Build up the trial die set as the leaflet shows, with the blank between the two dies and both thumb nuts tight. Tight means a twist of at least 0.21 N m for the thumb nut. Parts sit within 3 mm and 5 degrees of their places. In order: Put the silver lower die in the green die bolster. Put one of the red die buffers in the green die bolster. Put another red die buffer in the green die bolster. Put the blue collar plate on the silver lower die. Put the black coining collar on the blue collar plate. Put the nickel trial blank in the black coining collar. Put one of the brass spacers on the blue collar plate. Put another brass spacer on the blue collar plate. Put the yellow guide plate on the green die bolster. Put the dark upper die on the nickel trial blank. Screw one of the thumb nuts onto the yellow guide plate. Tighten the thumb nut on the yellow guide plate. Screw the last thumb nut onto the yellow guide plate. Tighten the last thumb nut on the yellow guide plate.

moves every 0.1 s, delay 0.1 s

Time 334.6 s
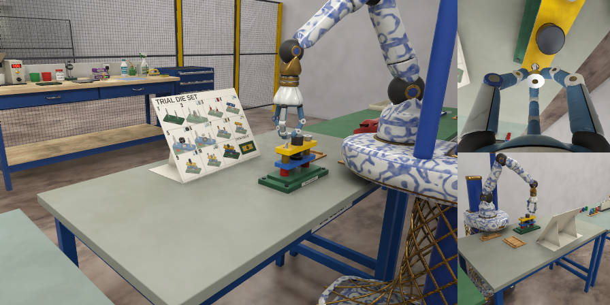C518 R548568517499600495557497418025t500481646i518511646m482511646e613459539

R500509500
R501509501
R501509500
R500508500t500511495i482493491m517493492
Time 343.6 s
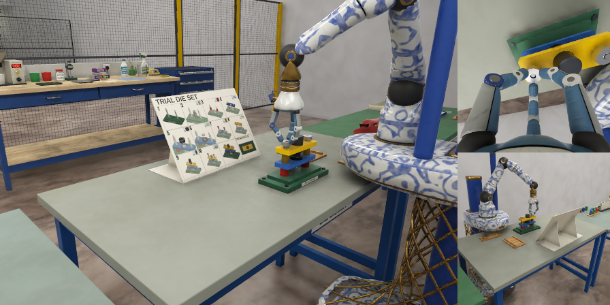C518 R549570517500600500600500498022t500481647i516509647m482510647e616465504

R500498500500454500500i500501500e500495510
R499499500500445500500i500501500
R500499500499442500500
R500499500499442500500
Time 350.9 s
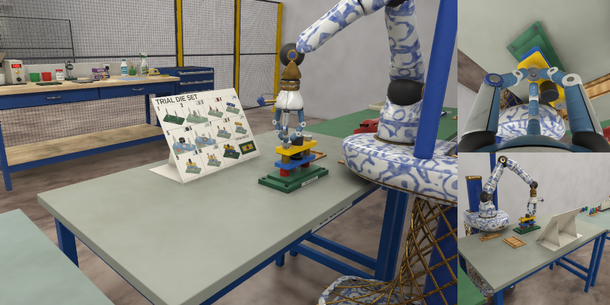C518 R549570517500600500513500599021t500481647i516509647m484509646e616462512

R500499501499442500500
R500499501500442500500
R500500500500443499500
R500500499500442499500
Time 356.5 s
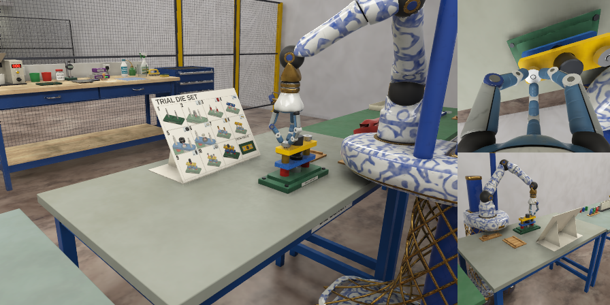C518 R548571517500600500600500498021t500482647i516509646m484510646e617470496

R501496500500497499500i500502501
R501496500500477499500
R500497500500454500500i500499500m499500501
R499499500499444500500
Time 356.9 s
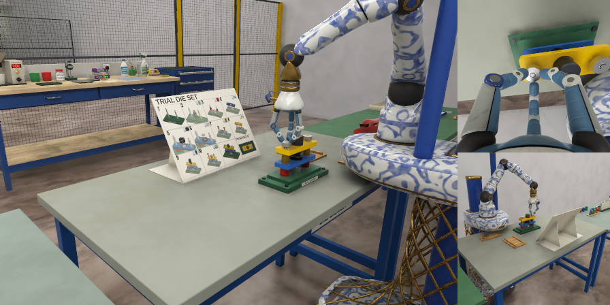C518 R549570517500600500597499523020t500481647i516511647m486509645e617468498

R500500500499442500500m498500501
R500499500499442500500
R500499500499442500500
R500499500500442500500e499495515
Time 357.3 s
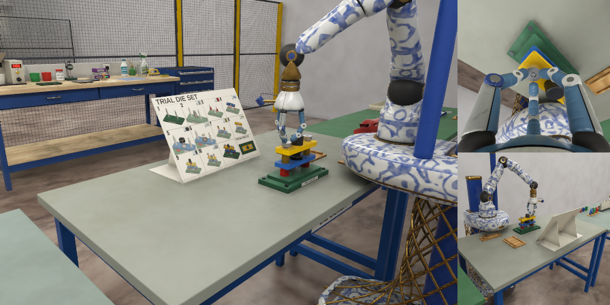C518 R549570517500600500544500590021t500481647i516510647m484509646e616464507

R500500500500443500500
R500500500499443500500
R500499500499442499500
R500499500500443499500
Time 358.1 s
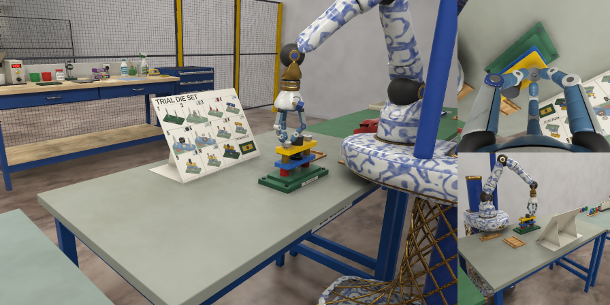C518 R549570517500600500401500514021t500481647i516510647m484509646e614460521

R500500500500443500500
R500499500499443500500
R500499500499442500500
R500500500500442500500
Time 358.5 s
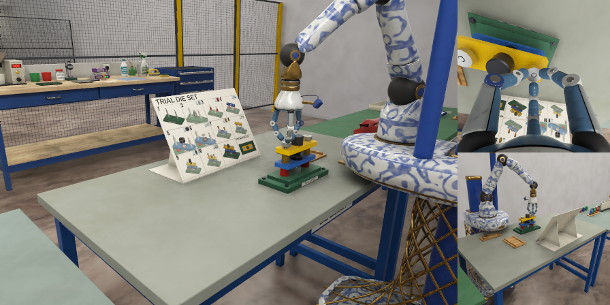C518 R549570517500600499426499432021t500481647i516510647m484509646e614459526

R500500500500443500500e498501505
R500500500500442499500
R500500500500442499500
R500500501500443500500
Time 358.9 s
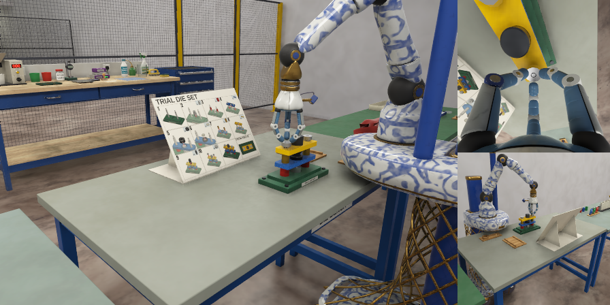C518 R549570516500600500494500400021t500481647i516510647m484509646e613459528

R500500500500442500500
R500499500500442500500
R500500500500442500500
R500500500500443500500
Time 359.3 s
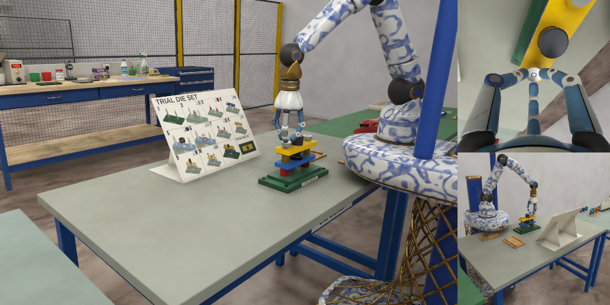C518 R548570517500600500574500433021t500481647i516510647m484509646e612459532

R500500500500447500500e498500505
R500504500499467500500
R500507500499493500500
R500505501500523500500
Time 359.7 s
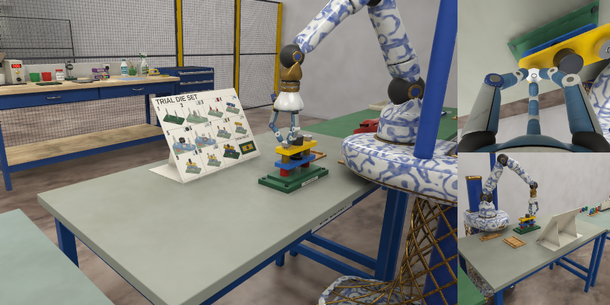C518 R548571517500600500599500488021t500481647i515510647m484509646e611459535

R500504500500547500500i501500500
R500504500500557500500
R500504500500559500500
R500504500500560500500
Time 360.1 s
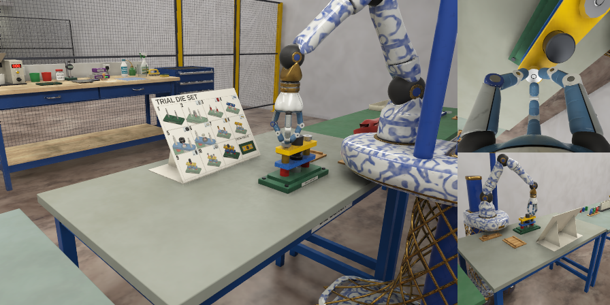C518 R549571517500600500570500429021t500481647i516508646m485510646e611459533

R500503500501560500500i500502501m499499501e501502486
R500503500501559500500i500503501
R500504500500559500500t500500499
R500503501500559500500i500503501m498499501
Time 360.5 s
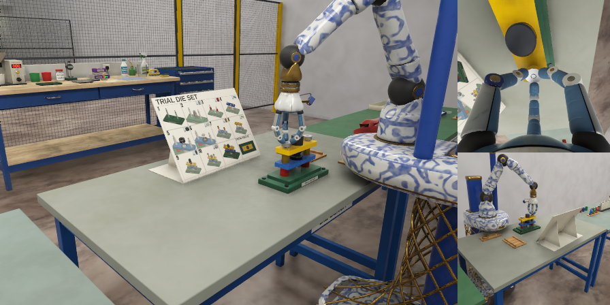C518 R548571516500600500489500401021t500481647i516509646m485510646e612460528

R501503501500560500500
R501503500500560499500t500501500m496498502
R501503500500559499500i499501501e500503485
R501503501501559499500i499499500
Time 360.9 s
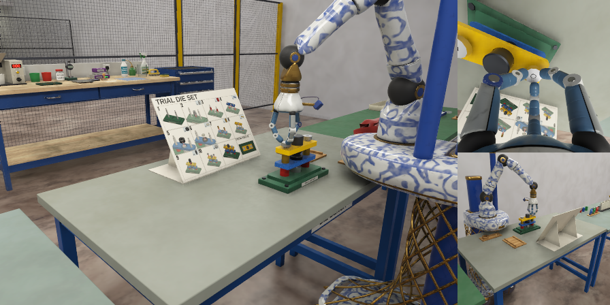C518 R548572517500600499416499446021t500481646i517511647m486510646e613460525

R501503500501559500500m495498502
R501503500500559500500i500498499m495498502
R502503500500559500500
R501504500500559500500
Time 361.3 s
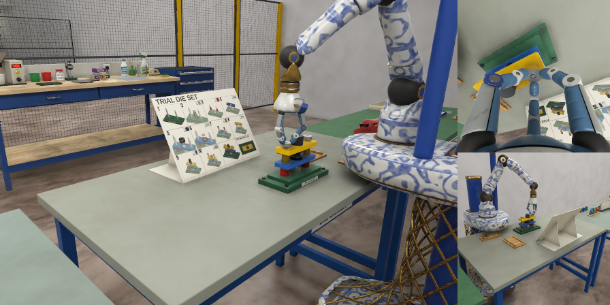C518 R548572517500600500405500531021t500481646i516510647m485510646e614461519

R501504500500559500500m495498502e501505484
R501503500500559500500t500501500i500499500m494498503e501505482
R501503499500559500500
R501504500500559500500
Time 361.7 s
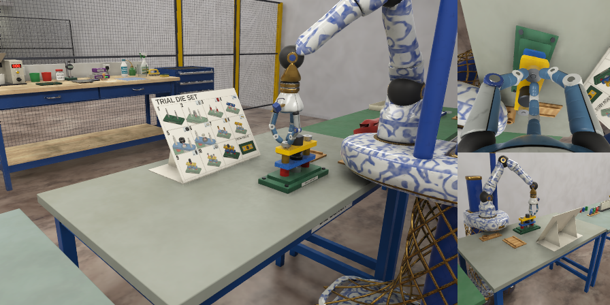C518 R548571517500600500464500593021t500481647i516509647m485509646e615462513

R501504500500560500500m494498502
R501504499500560501500m493498502e502509479
R501504499501559501500m493499502
R500504499501559500500
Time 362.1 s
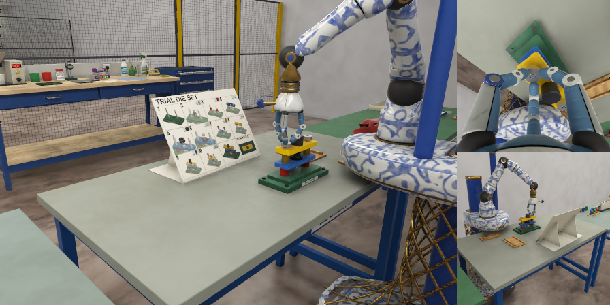C518 R549572517500600500559500581021t500481647i516509647m485509646e616465504

R500504499500559500500i500501500m492499503
R500503501501560501500i499501500m501501500
R501504501501556500500i497502500m504501499
R501503500500534500500m505501498
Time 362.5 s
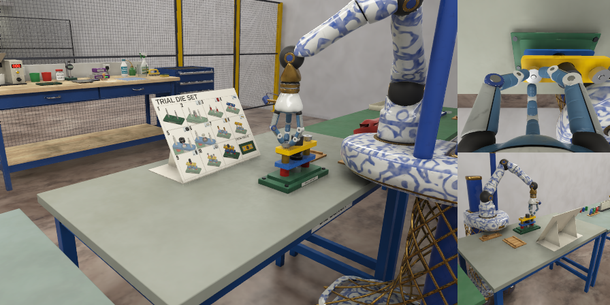C518 R548572516499600500600501508023t500483646i518508647m480509648e616470495

R501503501500513499500t500498501i497502500m504500498
Rt500498502
Rt500497502
Rt500494502i500503500m499502500
R501500502t500486502i505506500m493505500e501502496
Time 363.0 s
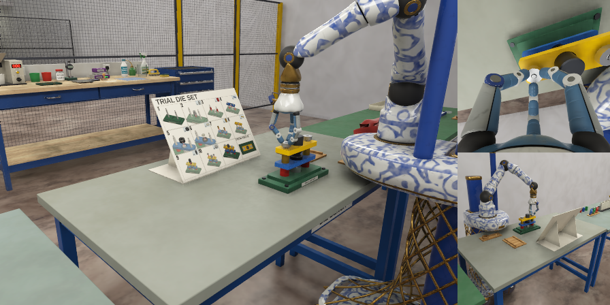C518 R548572516500600500600500497021t500483646i517510647m483509647e616471494

R501496502500497500500t500485502i507506499m492506500
R500496501500480500500t500487501i506503500m494503500
R500498500500462499500t500499499i503500500m498501500
R500499501500454499500t500503499
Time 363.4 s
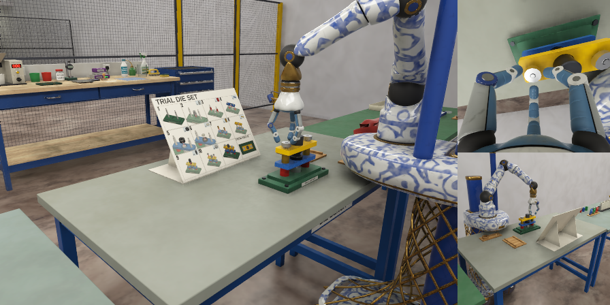C518 R549571517500600500599500511040t500469648i522515646m477514647e617470495

R500499501500453500500t500505499
R500499501499453500500i500499500
R500500501499452500500
R500500501500452500500
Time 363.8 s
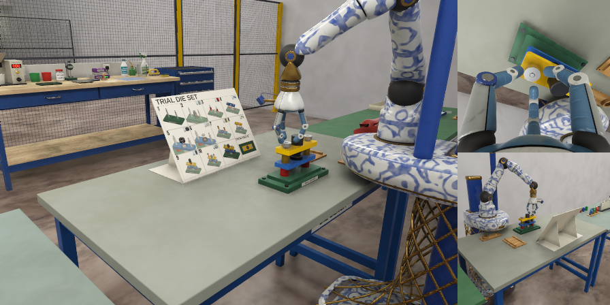C518 R549570517500600500568500573038t500472647i523514647m477514647e616465504

R500500501500456500500e499496511
R500504500499473500500
R500508500
R500509500500499500500
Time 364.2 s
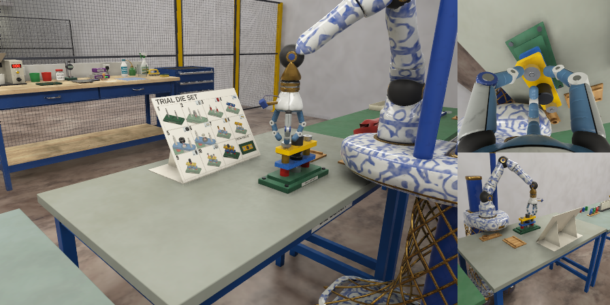C518 R549572517500600500513500599038t500473647i523514647m477514647e615464509

R501508501t500503500i497498500m502499500
R501506501t500509500i493496500m507497500
Rt500512500i489494500m510496500
Rt500499500i489494500m511496501
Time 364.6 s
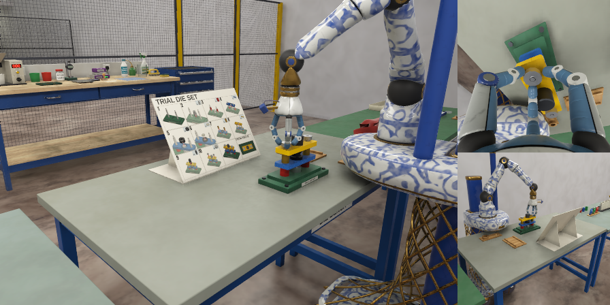C518 R549575517500600500513500599033t500475647i521512647m479510646e614465508

Rt500507496i493496496m506498497
Rt500520489i479487485m519490486
Rt500532482i468482473m531484474
Rt500533481i465481471m533483473
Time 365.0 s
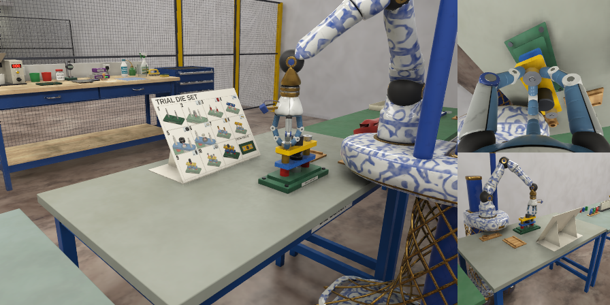C518 R549575517500600500513500599025t500476647i517509646m484508646e614465508

Ri466481472m532483474
Rm531483475
hold
Ri466480472
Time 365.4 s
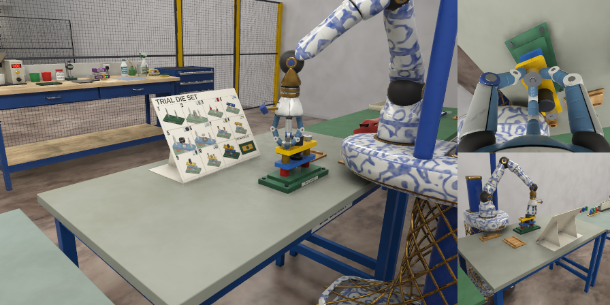C518 R549575517500600500513500599024t500478646i517510646m484508645e614465508

hold
R500498501500503500500
R500498501500516500500
R500499501500529500500
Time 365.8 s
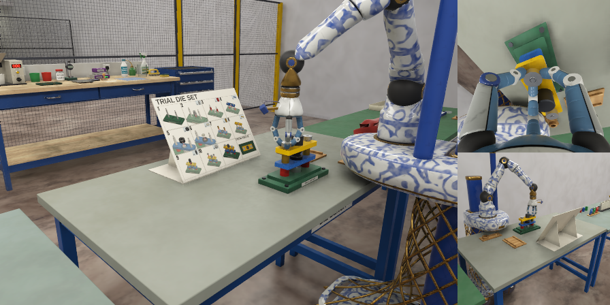C518 R549575517500600500514500599024t500478646i517510646m484508645e614464508

R500499501501535500500
R501499501501537500500
R501499501500537500500i464484472m530479475
R502498501500537500500e502507485
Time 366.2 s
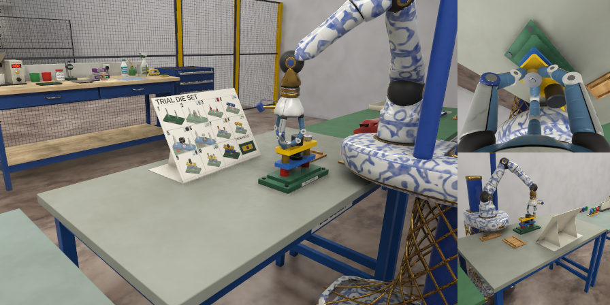C518 R549575517500600500558500582023t500478646i519505646m487512645e615466504

R502498500500537500500t500529483i461490472m525474475
R501498500501534500500
R501498501501521500500i459493472m522471476
R501498501500508500500
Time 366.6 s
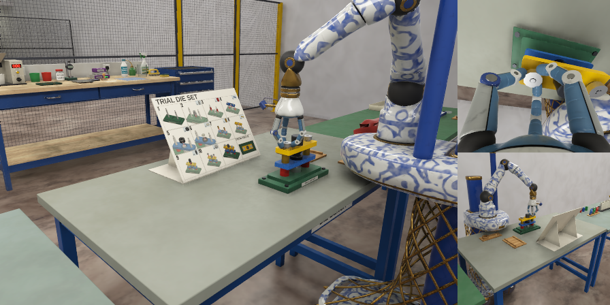C518 R549575517500600500591500542024t500479646i521501645m489514644e615469498

Rt501529483i458495472m522469475
Rt501529483i458496472m521468475
Rt501523489i465494479m520474481
Rt500508497i488497496m507492496
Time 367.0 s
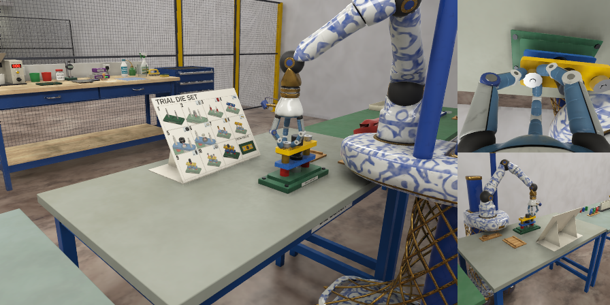C518 R549575517500600500593500536024t500479646i520503645m489514644e615469497

Rt500499500i501499500m500501500
Ri501500500m499501500
Rt500499499i501501499m498501499
Rt500499499i501502499m498501499
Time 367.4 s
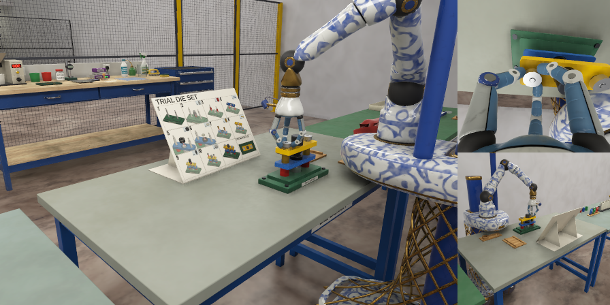C518 R549575517500600500593500536029t500476646i523502646m488516645e615469497

Rt500497500i503503500m497501500
Rt500497499
Ri502501500
Rt500499500i501504500m495500501
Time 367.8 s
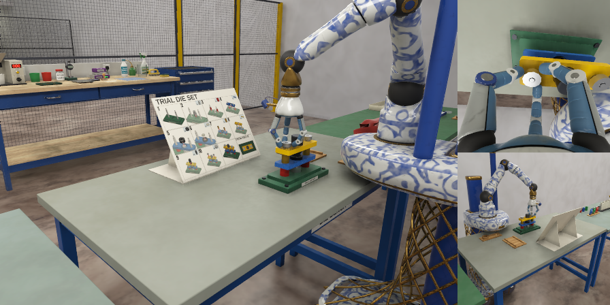C518 R549575517500600500594500535034t500472645i525505646m485516645e615469497

Rt500501501i500506501m493499502
Rt500501501i499507501m493498501
Rt500500501i499506501m494498501
hold
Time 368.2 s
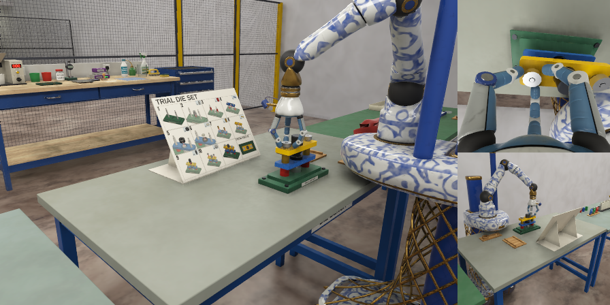C518 R549575517500600500594500535037t500473646i525511646m479515646e615469497

hold
R501488500
R501477500500496500500t500497500i503502500m497501500
R501480500500482500500t500492500i508505500m492504500
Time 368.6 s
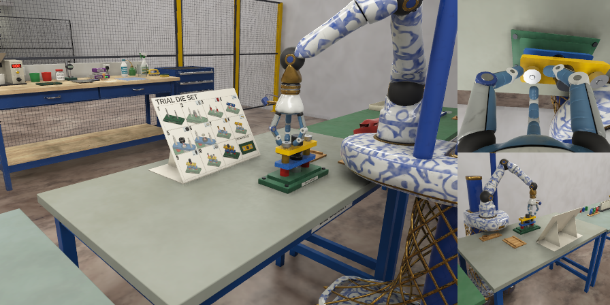C518 R549571517500600500593500536039t500472647i524513646m476514646e616468498

R501489499500468499500t500486500i512508500m488507500
R501494498500461499500t500488500i511507500m489507500
R502494498500460500500
R502494498500460500500
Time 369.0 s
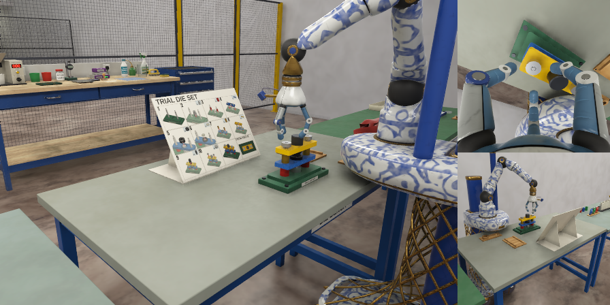C518 R550566516500600500565500576065t500459647i535520647m465520646e619464504

R502495498500460500500
R502495498500461500500e503494511
R503494498500461499500e503495510
R503495497500460499500e503495511
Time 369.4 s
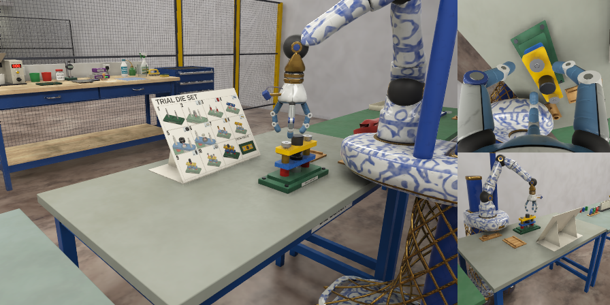C518 R551564515500600500510500599070t500457647i537521647m463522646e621460510

R502495497499460500500e503495512
R503495497499460500500e503495511
R503495498500460499500
R503495498500460499500
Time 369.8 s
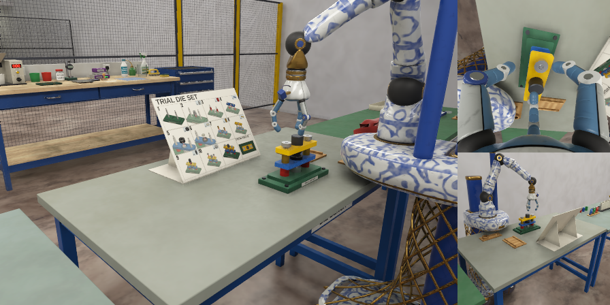C518 R552562514500600500451500587070t500457647i537522647m463522646e622458515

R503495497499460500500
R503496497500461500500
R503495497500460500500
R503495497500460499500
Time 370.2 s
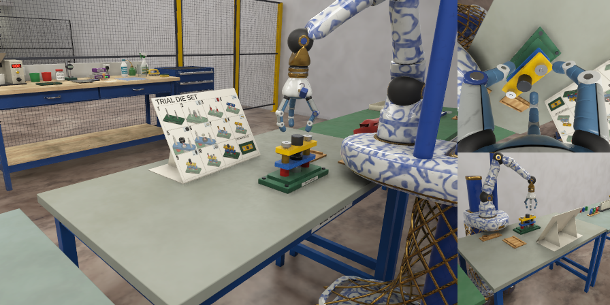C518 R553560513499600500409499542070t500457647i537522647m463522646e623457520

R504496497500461499500
R503496497500460500500
R503495497500460500500
R504495497500460499500e503499502
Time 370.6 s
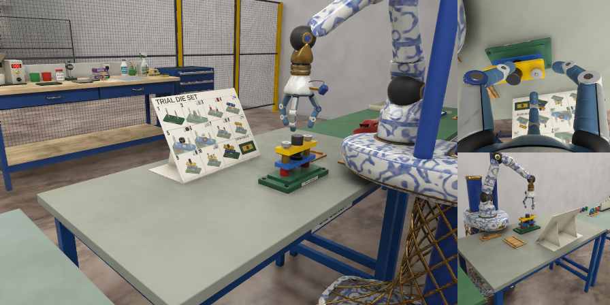C518 R555558511499600500402499482070t500457647i537522647m463522646e625455523

R503496497500460499500
R503496496500460500500
R503496497500461500500
R504495497500460499500
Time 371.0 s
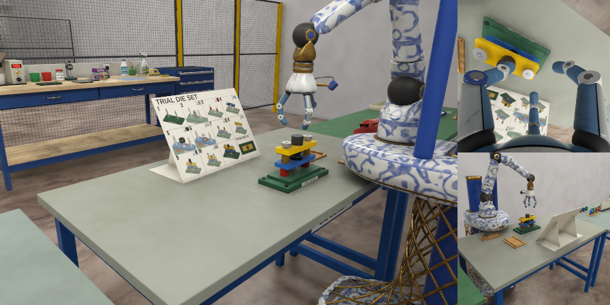C518 R556556510500600500430500428070t500457647i537522647m463522646e626455525

R503495497500460499500
R503496497500460500500
R504496497500460500500
R504496497500460499500
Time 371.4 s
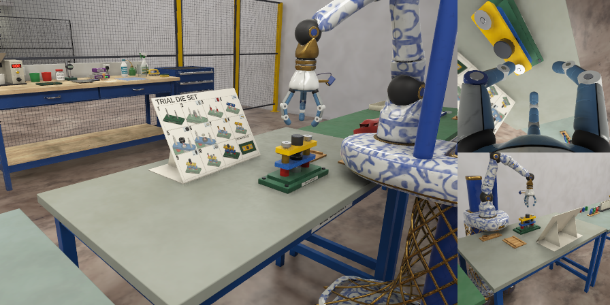C518 R558554508500600500484500401070t500457647i537522647m463522646e627454527

R503496497500460499500
R503496497500461500500
R504495497500460500500
R504495497500460499500
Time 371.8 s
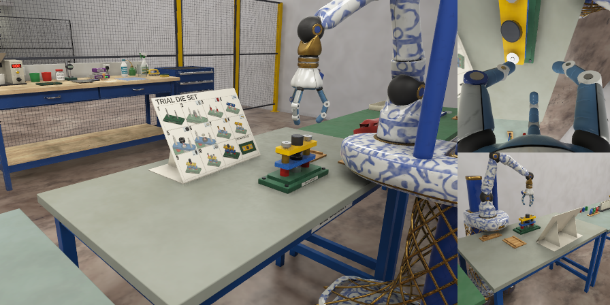C518 R559552507500600500544500410070t500457647i537522647m463522646e629453529

R503496497500460499500
R503496497500460500500
R503496497500460500500
R503496497500460500500
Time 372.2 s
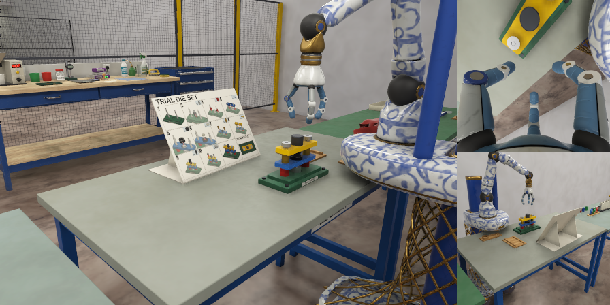C518 R561550506500600500588500452070t500457647i537522647m463522646e630453530

R503496497500460500500e505499499
R504496497500461499500
R504496496500463499500
R503497498500475500500e499499509
